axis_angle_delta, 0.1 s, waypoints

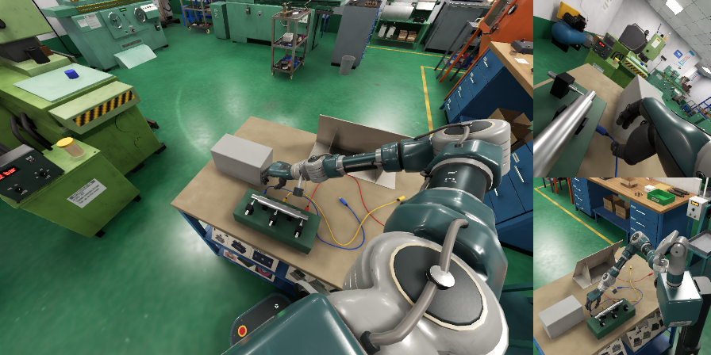R 477 -271 93, 22 17 -96, 81 51 27, 30, tips 15 25 124, 23 69 125, 6 69 125, -10 40 66, -21 39 60. Base. Head -30 52. Camera 117 -43 686, 53 -30 -79, -50 -87 0

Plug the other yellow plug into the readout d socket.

position: -0.2 -0.4 0.4; rotation: -0.34 0.56 -0.75 0.6; gripper: 3.0; middle: 0.0 0.0 0.0; ring: 0.0 0.0 0.0; little: 0.0 0.0 -0.1
base: 0.0 0.0 0.0
head: 0.1 0.0
